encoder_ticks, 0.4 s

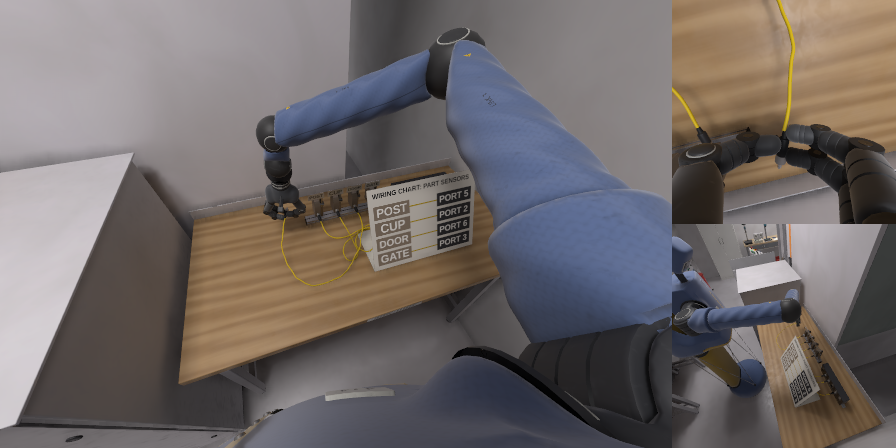R joints 99 20 -114 100 -63 -6 94, 788 0 113, 18 5 -98, 24 97 9, 4, tips 0 -15 158, 15 12 159, -15 12 160. Torso joints 804. Base. Head -15 48. Camera 135 -25 768, 64 -17 -75, -26 -97 0
3169,2277,754,3191,1326,1981,3113,4,0,-15,158,15,12,159,-15,12,160,804,0,0,2048,1877,2595

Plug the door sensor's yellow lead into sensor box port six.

3234,2376,737,3385,1346,1894,3025,0,0,-7,154,15,6,156,-15,6,156,803,0,0,2048,1878,2595
